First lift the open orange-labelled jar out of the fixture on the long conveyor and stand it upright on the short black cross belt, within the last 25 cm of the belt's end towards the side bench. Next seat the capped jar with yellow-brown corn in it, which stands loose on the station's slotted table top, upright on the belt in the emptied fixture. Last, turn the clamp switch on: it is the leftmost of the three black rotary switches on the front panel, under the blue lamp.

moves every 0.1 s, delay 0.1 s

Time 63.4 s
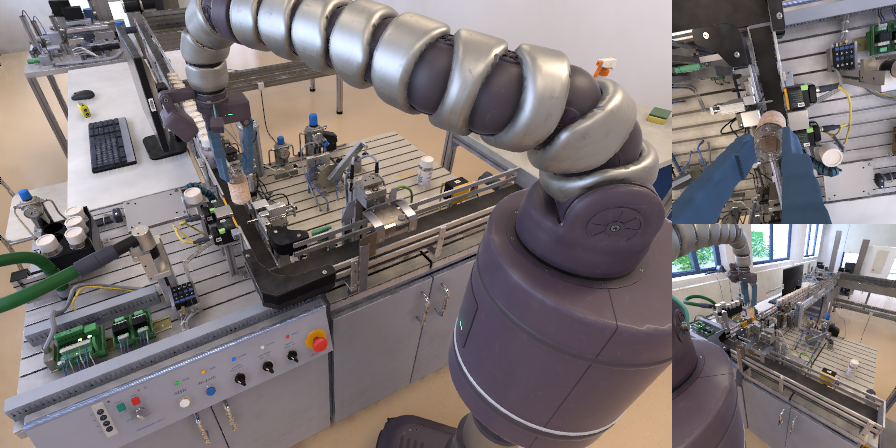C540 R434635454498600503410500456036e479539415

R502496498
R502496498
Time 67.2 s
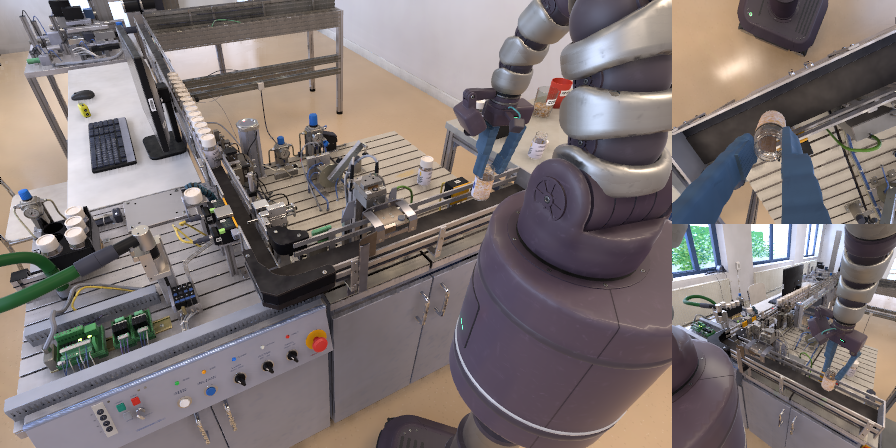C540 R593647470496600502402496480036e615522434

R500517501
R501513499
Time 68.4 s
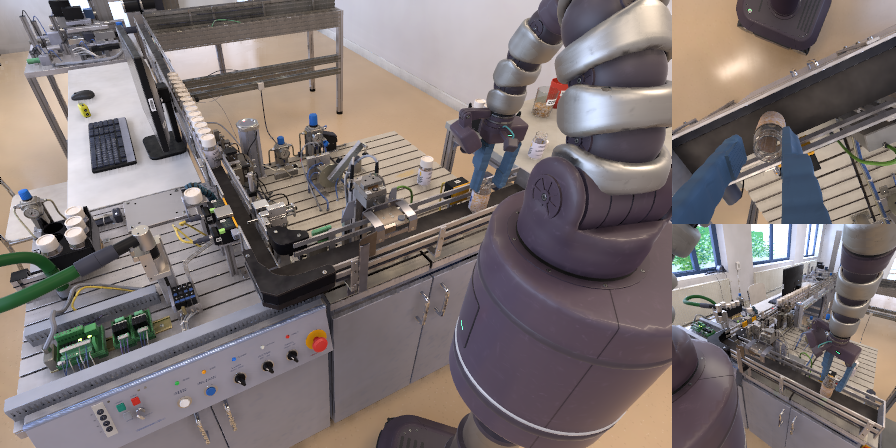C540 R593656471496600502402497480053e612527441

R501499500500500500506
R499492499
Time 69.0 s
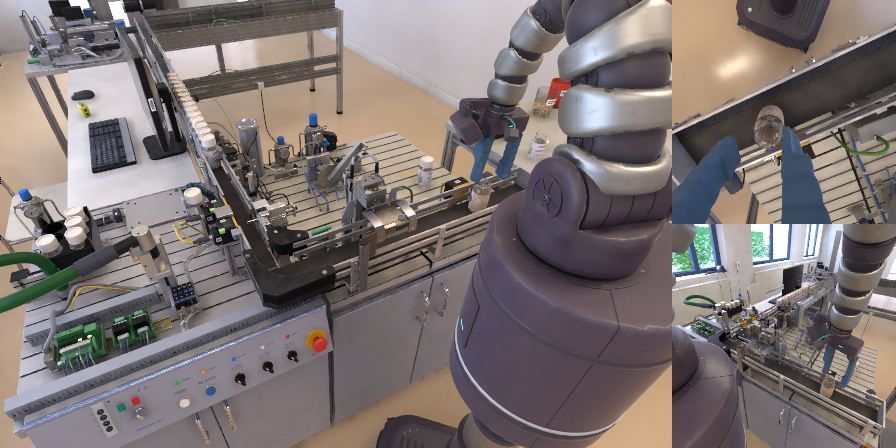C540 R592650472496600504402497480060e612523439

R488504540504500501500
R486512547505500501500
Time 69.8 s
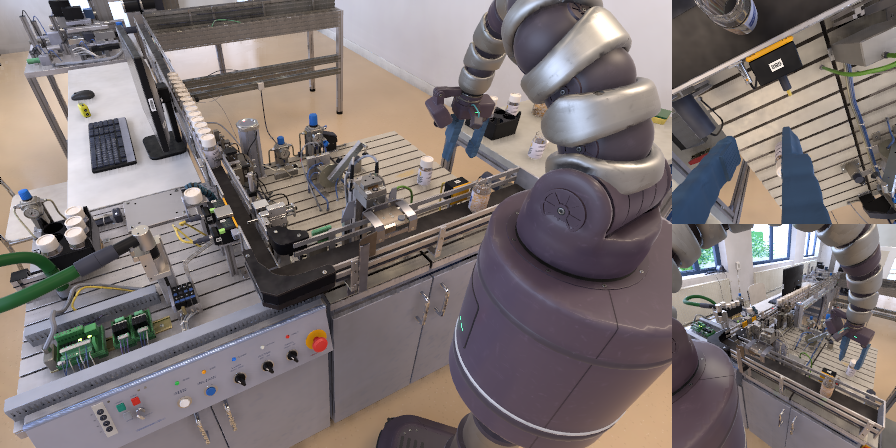C540 R582657512493598516402496480059e589536456

R490514548509500499500
R490516548509500499500
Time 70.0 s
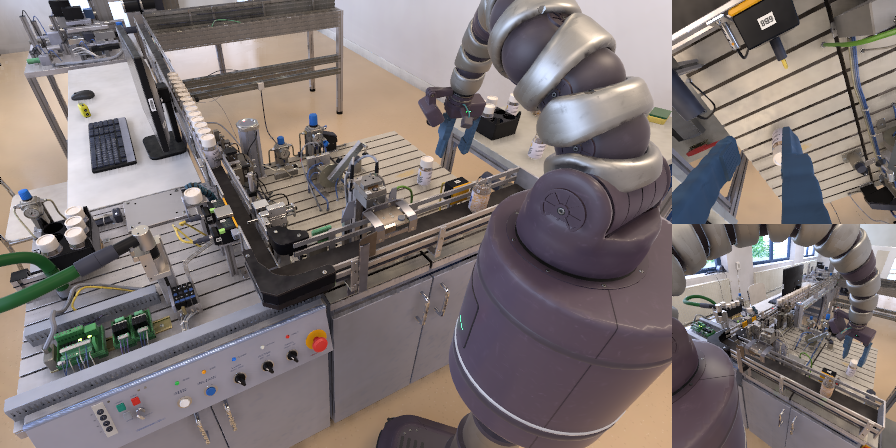C540 R579659523493598520402497480060e582541461

R489519546508501499500
R489523539507501499500
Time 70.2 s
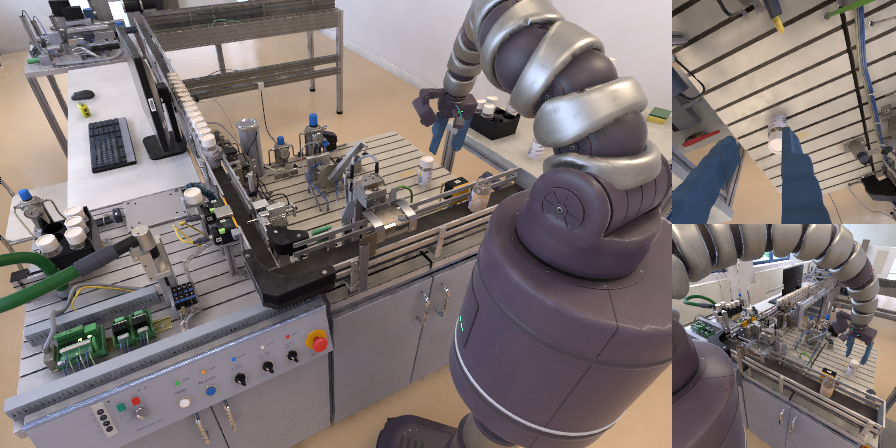C540 R577664533493597524402498480060e577548466

R492525529506500500500
R496524518
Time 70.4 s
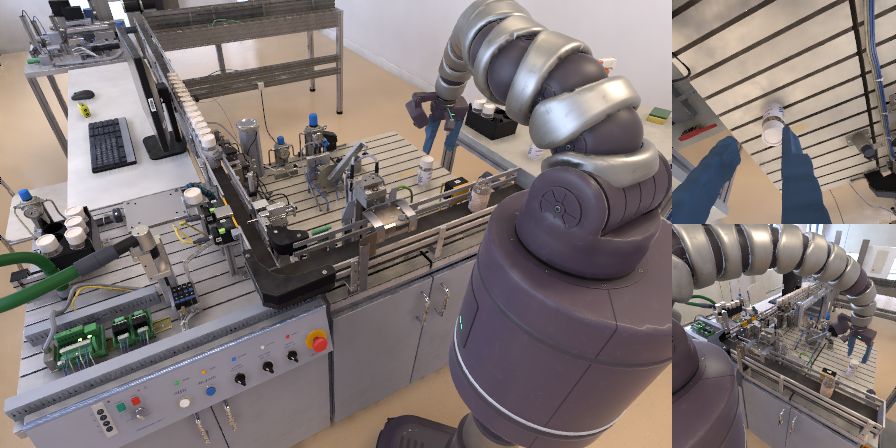C540 R575669541494596526402499480060e573558470

R499520511
R499511504
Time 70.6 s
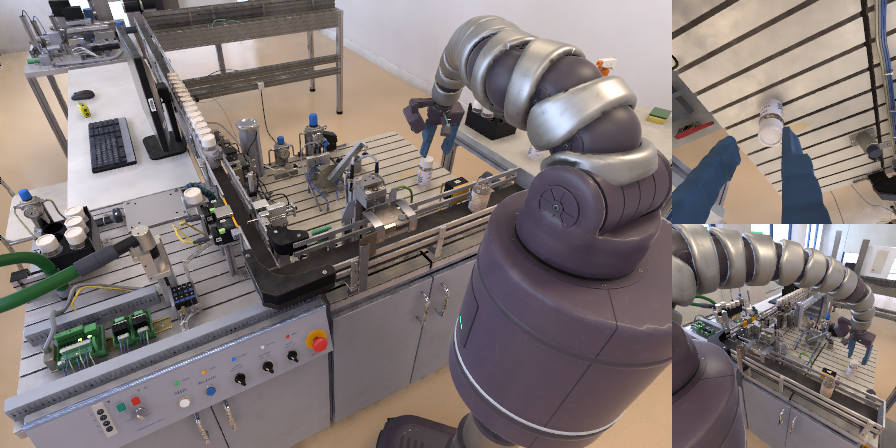C540 R574674545494596528402499480060e572566472

hold
hold
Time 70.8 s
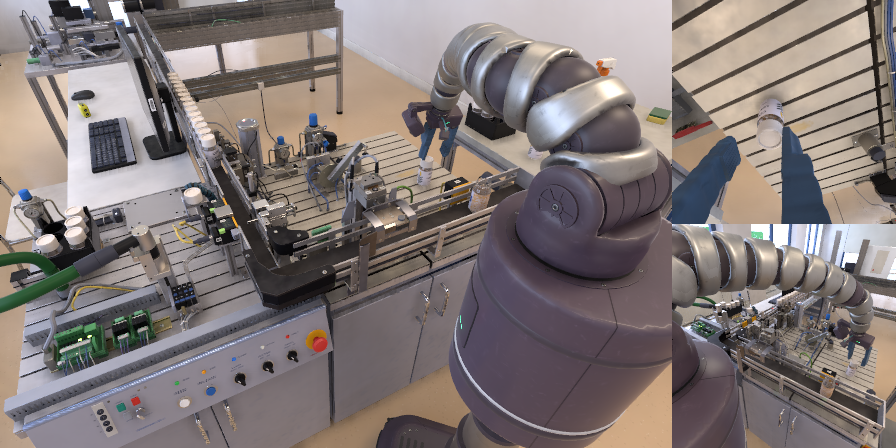C540 R574676546494596529402499480060e572569473

hold
hold
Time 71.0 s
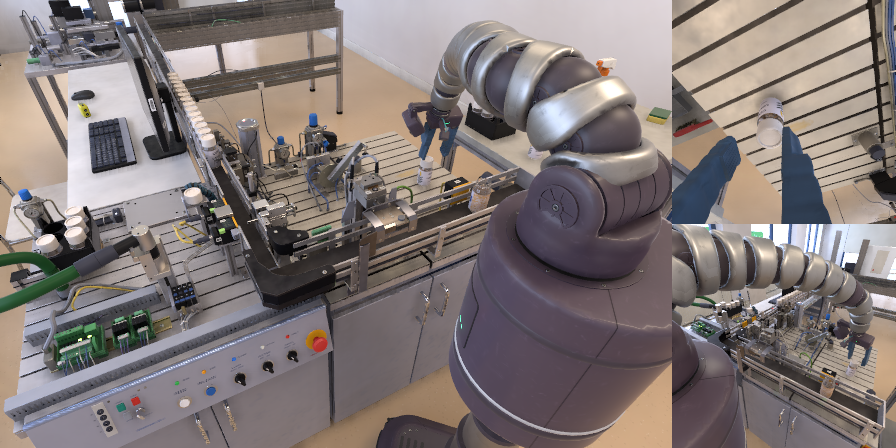C540 R574676546494595530402500480060e572569473

hold
R500499498
R500500497
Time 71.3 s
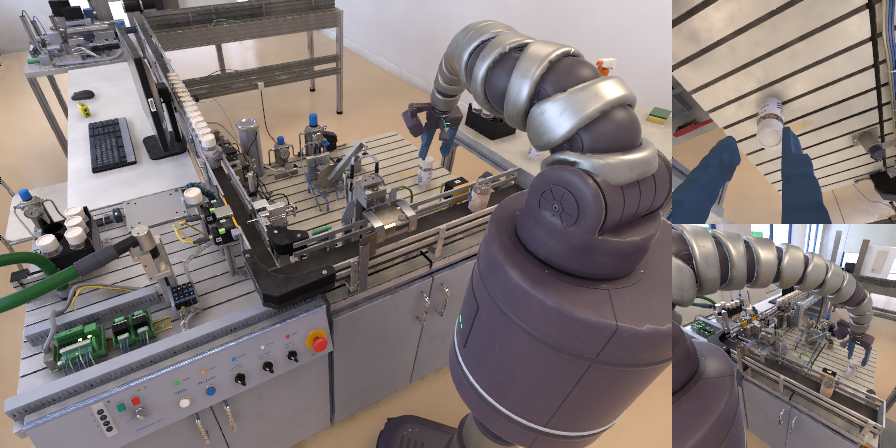C540 R574676546494595530402500480060e572569472

hold
hold
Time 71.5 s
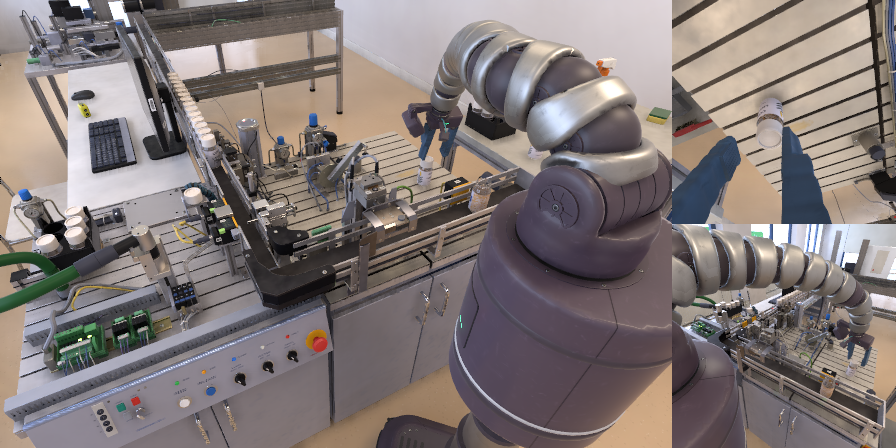C540 R574676546494595530402500480060e572569472

hold
R499508505
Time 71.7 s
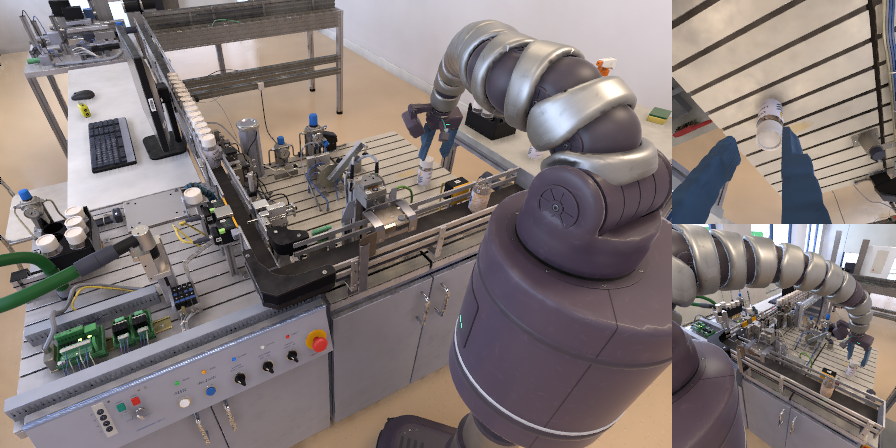C540 R574677545494595530402500480060e572569472

R497517510e500530505
R498521511e504530506
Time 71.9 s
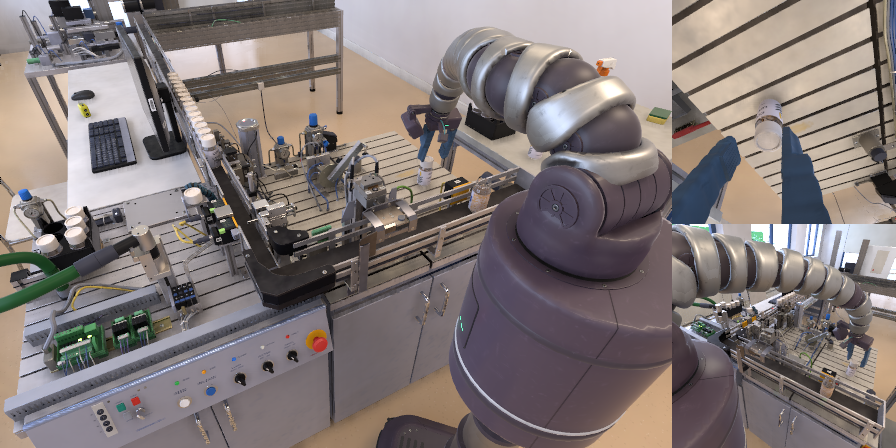C540 R573680547494596529402499480060e572572473

R498519508e507525505
R499514506
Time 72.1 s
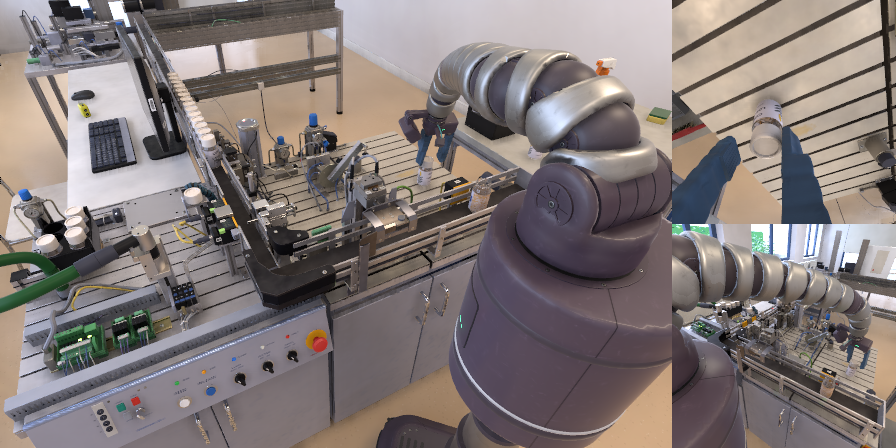C540 R573685549494596528402500480060e572579474

R500510504502501501496e506517502
R503505503
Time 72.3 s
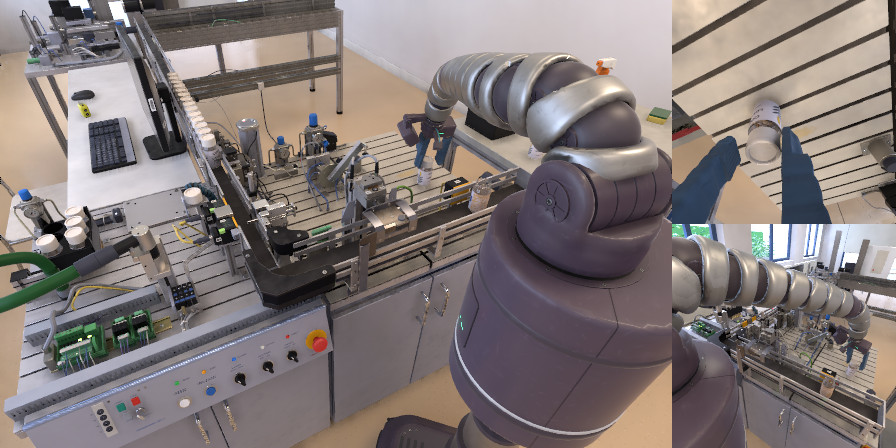C540 R572688550494596528402500480059e573584475

R504499501e507502502
R503497500
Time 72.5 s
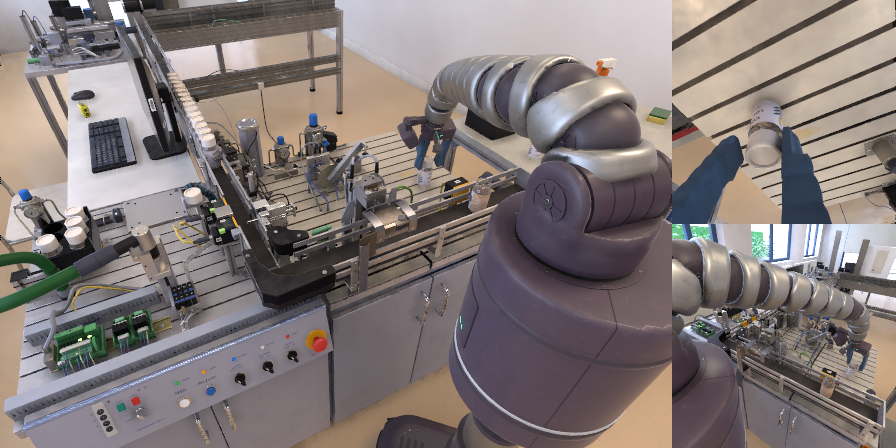C540 R573689551494595530402500481056e574586475

hold
R500499499
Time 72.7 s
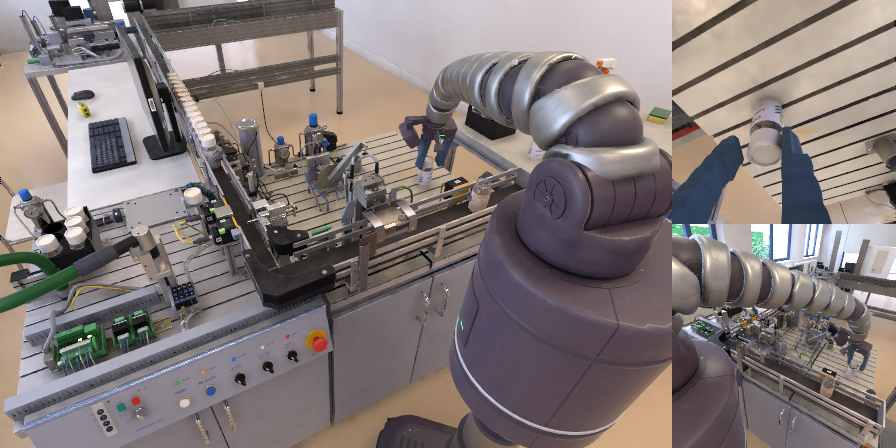C540 R573689551494595530402500481056e575585476

R500498499500499500460
R501498499500499500460
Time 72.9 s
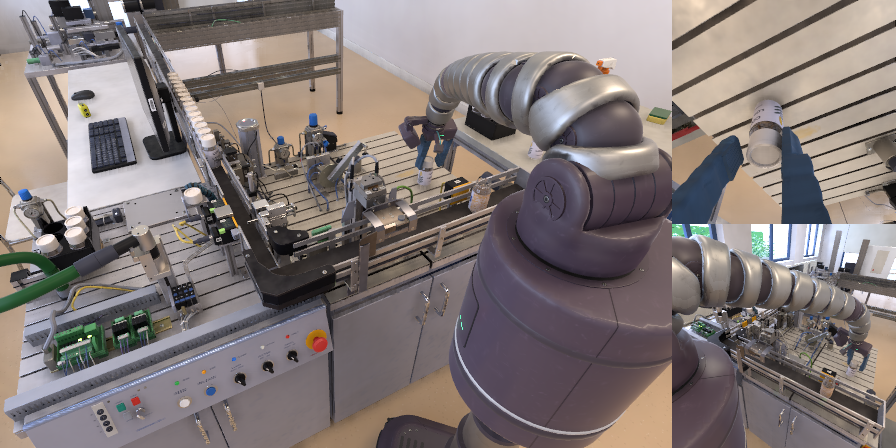C540 R573689551494595530402500481056e575585476

R501498499500500500460
R501498499500500500460
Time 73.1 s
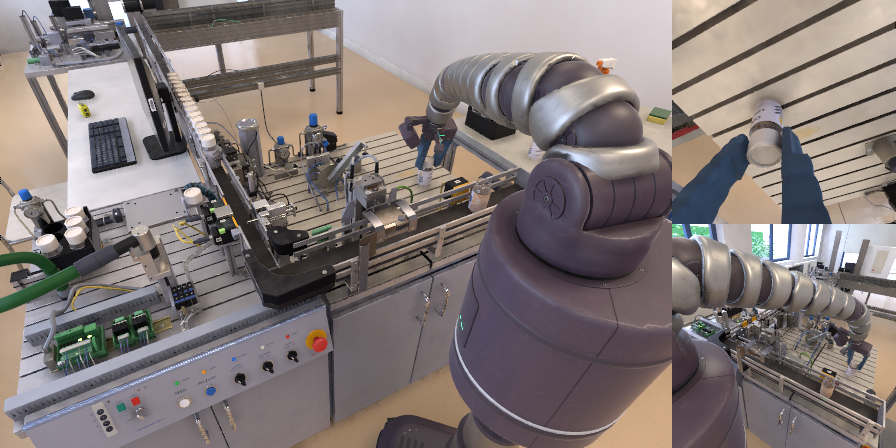C540 R573689551494595530402500480043e575585476

R500498499501500500490
R500498499501500500490
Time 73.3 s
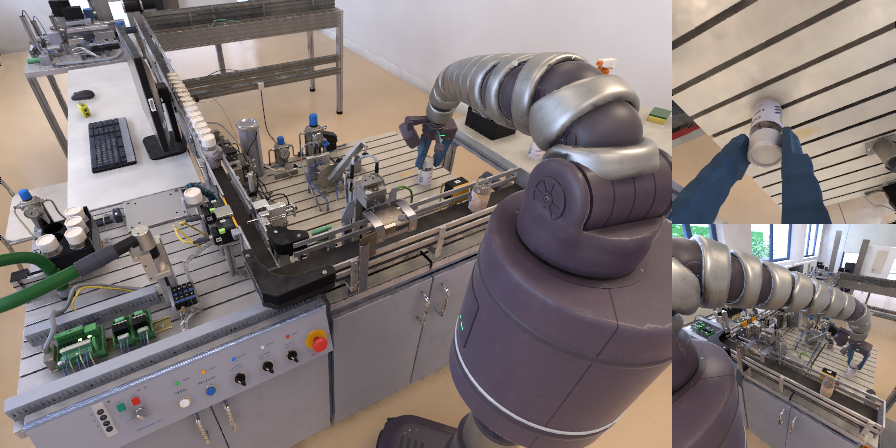C540 R573689551494595530402500480042e575585476

R500497498500500500490
R501491497
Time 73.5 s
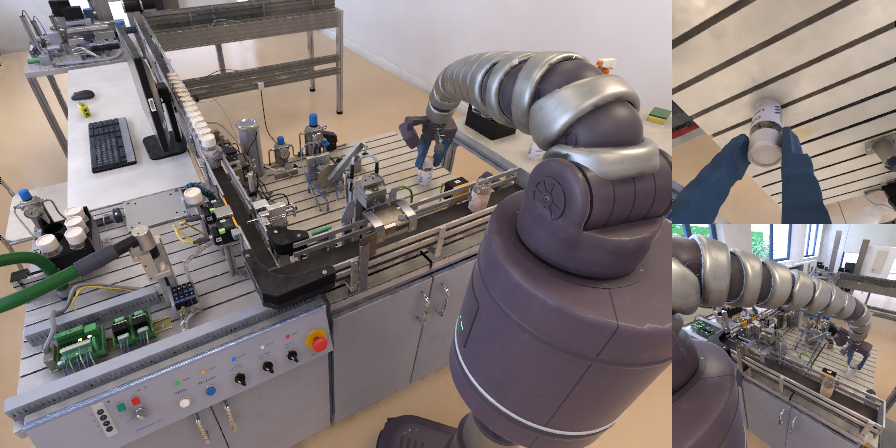C540 R573689551494595530402500480042e575584476

R502483496
R502475494
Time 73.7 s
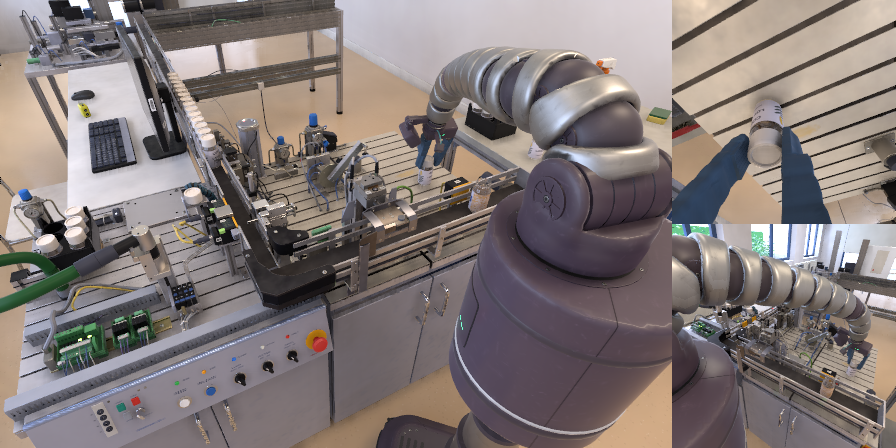C540 R573687551494595531402500480042e575583476

R502468494
R503466495
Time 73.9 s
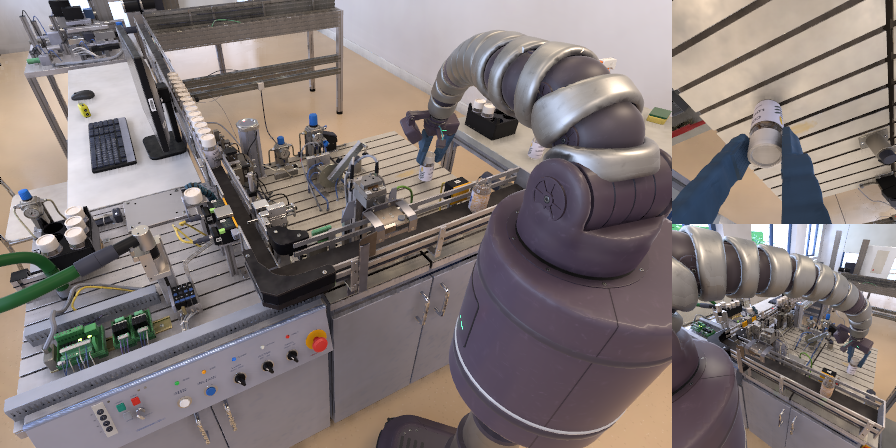C540 R573682549493595531402500480042e575575476

R503468494
R503479497
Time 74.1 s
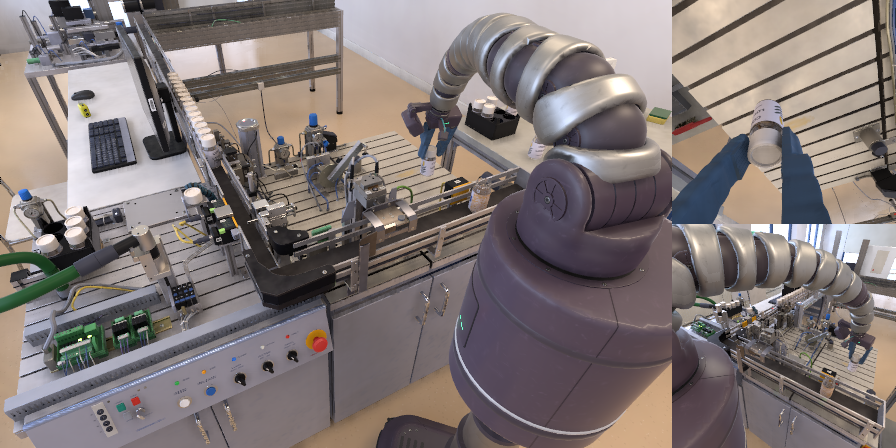C540 R574675548493595531402500480042e575567475

hold
R501499500
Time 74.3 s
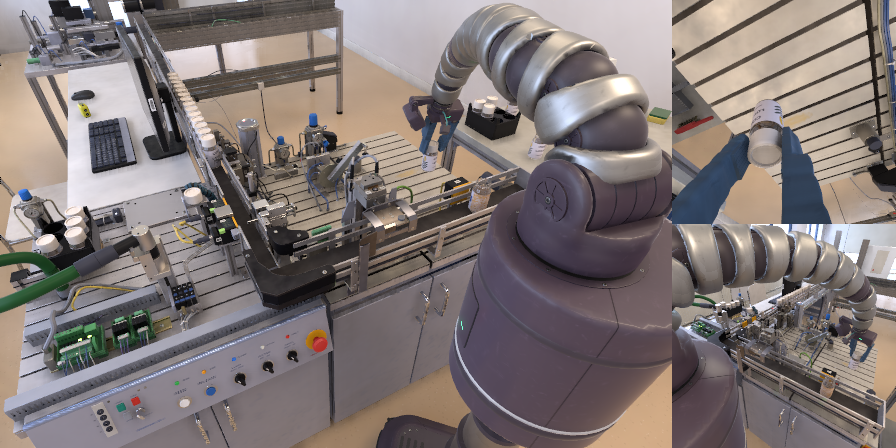C540 R574672548493595530402499480042e576563475

hold
hold
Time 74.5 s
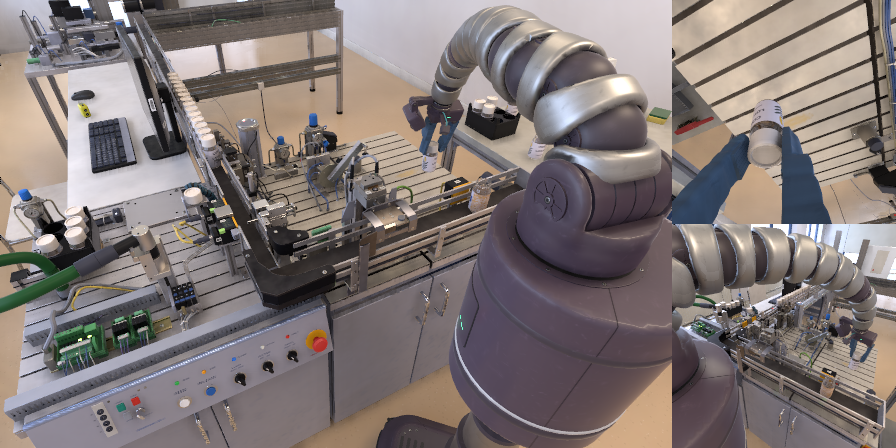C540 R574672548494595530402500480042e576563475

hold
R501496499
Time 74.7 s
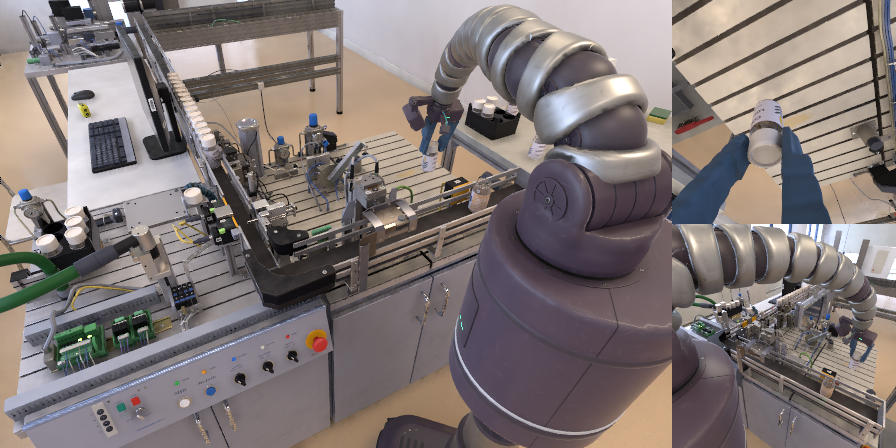C540 R574672548494595530402500480042e576563475

R501496500
hold
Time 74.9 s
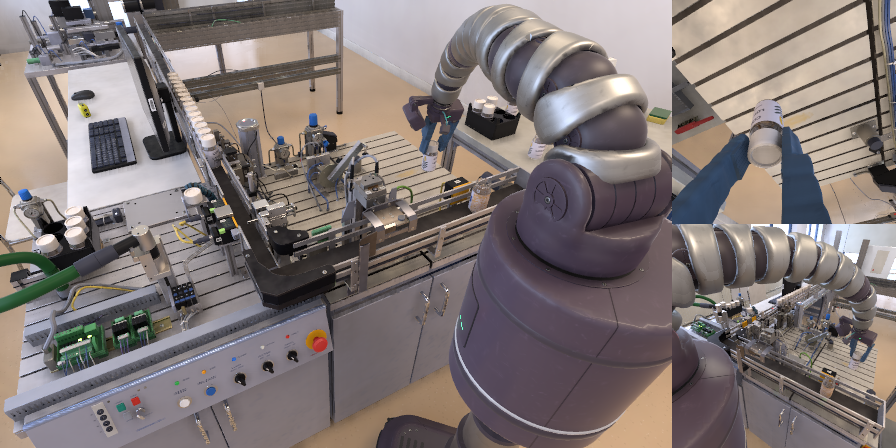C540 R574672548494595530402500480042e576563475

hold
hold
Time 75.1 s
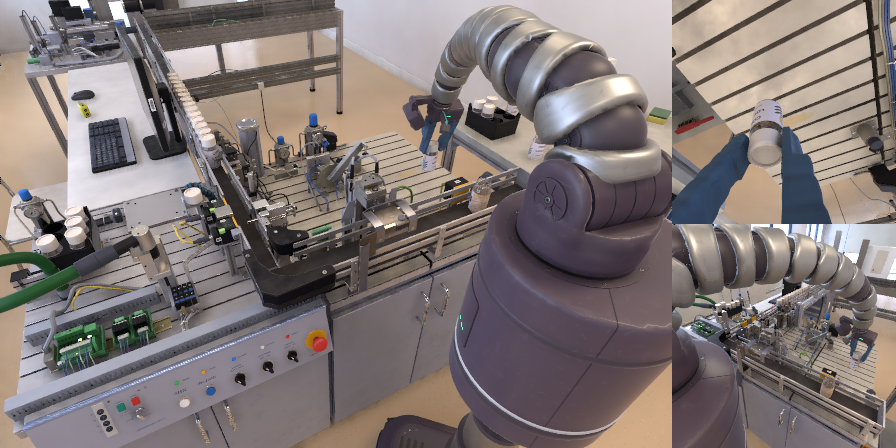C540 R574672548494595530402500480042e576563475

R486491488
R471485478500499500500
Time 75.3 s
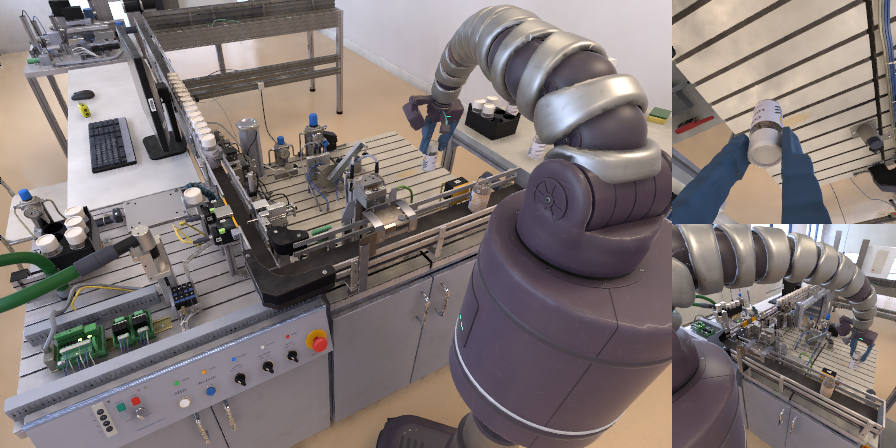C540 R574671548494595530402500481042e576563475

R460481469499498499500
R460481469498497500500
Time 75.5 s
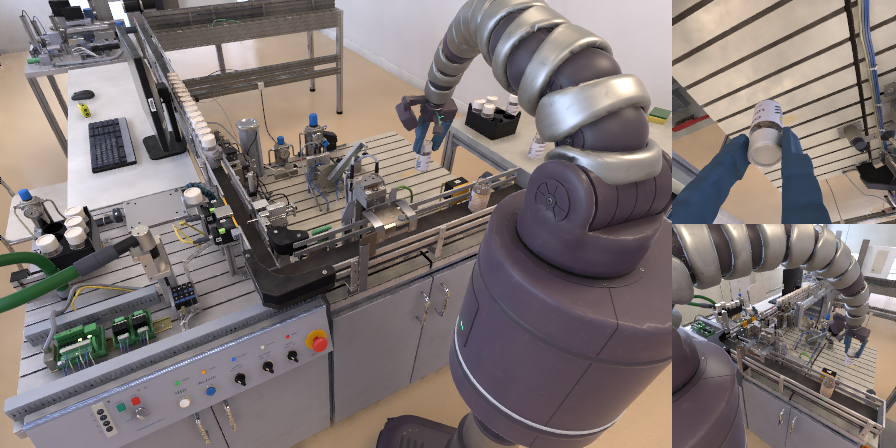C540 R566668542493595532402500480042e572556473

R459479471498497500500
R461479471497497500500
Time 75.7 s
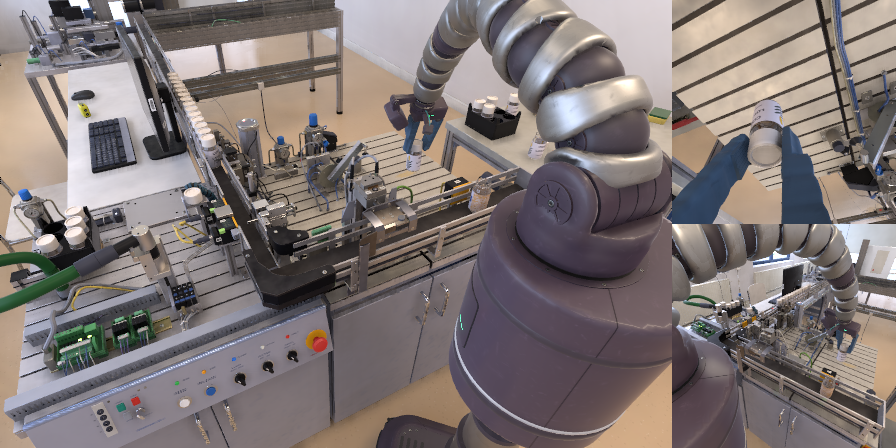C540 R556664536493595532403500477042e567549470

R461479473
R459482470498498500500
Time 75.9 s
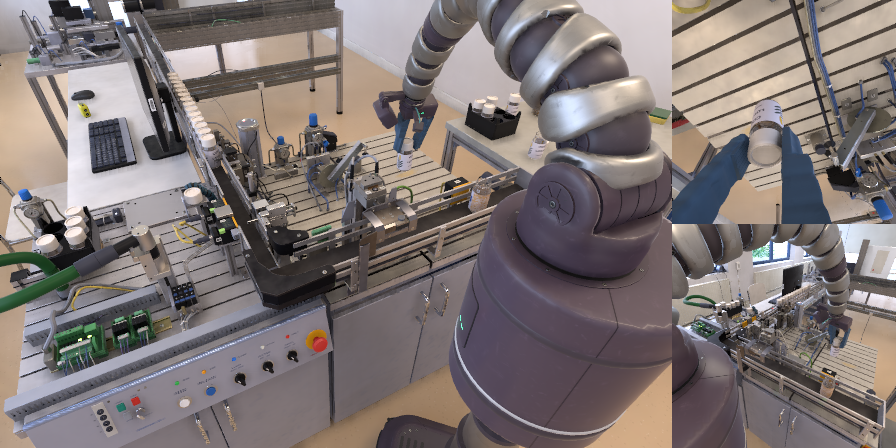C540 R547660530493595531403500476042e562543467

R458481470499497500500
R458482467
